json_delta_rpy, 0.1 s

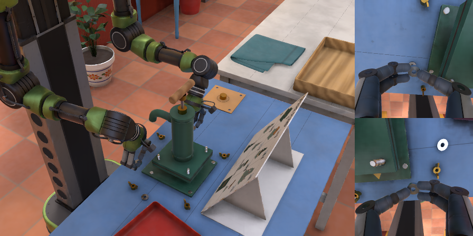R 362 -99 820, 0 2 -100, 0 -100 -2, 11, tips 0 -15 129, 12 14 130, -12 13 130. L 433 137 830, -1 -1 -100, 1 -100 1, 11, tips 0 14 129, 12 -14 130, -12 -14 131. Base. Camera 953 -737 1737, -43 64 -64, 84 55 -1

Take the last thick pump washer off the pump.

{"right": {"position": {"x": -7.5, "y": -5.4, "z": -9.3}, "grip": 0.00}, "left": {"position": {"x": -17.9, "y": 5.4, "z": -9.8}, "rotation": {"roll": 0.1, "pitch": -0.4, "yaw": -0.1}, "grip": 0.00}}
